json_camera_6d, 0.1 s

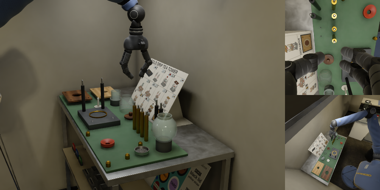R -30 -98 1471, -1 95 31, -94 9 -32, 30, tips 0 -27 176, 15 26 177, -15 26 178. Base. Camera 643, 1 -95 -31
{"arm": {"position": [-0.030, -0.098, 1.471], "rotation": [0.331, 0.298, -0.895, -0.944, 0.094, -0.318], "gripper": 0.030, "thumb": [0.000, -0.027, 0.176], "index": [0.015, 0.026, 0.177], "middle": [-0.015, 0.026, 0.178]}, "base": [0.000, 0.000, 0.000]}

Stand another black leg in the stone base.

{"arm": {"position": [0.013, -0.090, 1.447], "rotation": [0.380, 0.285, -0.880, -0.925, 0.114, -0.362], "gripper": 0.030, "thumb": [0.000, -0.028, 0.176], "index": [0.015, 0.026, 0.178], "middle": [-0.015, 0.026, 0.179]}, "base": [0.000, 0.000, 0.000]}
